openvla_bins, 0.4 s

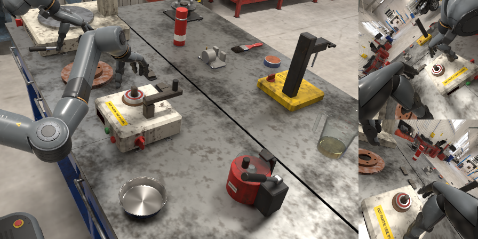R -180 -147 1200, -9 78 62, 49 -51 70, 96, tips 17 -13 122, 29 106 123, 6 107 125, -18 107 121. L -359 -260 1174, -8 77 63, -84 28 -45, 96, tips 17 13 122, 29 -106 123, 6 -107 125, -18 -107 121. Camera 891, 8 -77 -63

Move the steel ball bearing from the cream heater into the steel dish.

128 131 195 129 126 125 255 128 128 128 128 128 128 128 128 128 128 128 128 128 128 128 128 128 128 255 128 128 128 128 128 128 128 128 128 128 128 128
